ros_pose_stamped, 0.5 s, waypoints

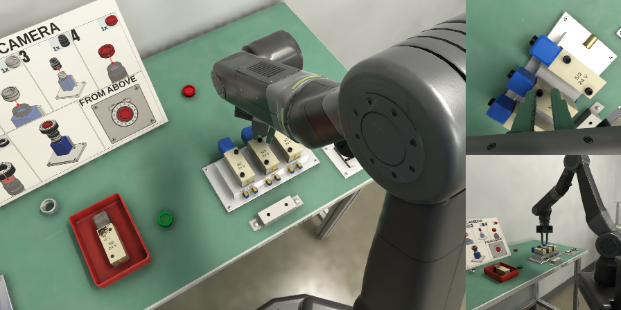R 438 280 918, 0 1 -100, -7 -100 -1, 18. Base. Camera 25 233 1594, 46 12 -88, 25 -97 -1
pose: {position: {x: 0.4381, y: 0.2801, z: 0.9175}, orientation: {x: -0.999, y: 0.035, z: 0.001, w: 0.004}}
gripper: {position: 0.0185}
base: {forward: 0.0000, left: 0.0000, turn_left: 0.000}

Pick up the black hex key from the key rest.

pose: {position: {x: 0.4596, y: 0.1730, z: 0.9393}, orientation: {x: -0.980, y: 0.171, z: -0.018, w: 0.100}}
gripper: {position: 0.0477}
base: {forward: 0.0000, left: -0.0001, turn_left: 0.000}
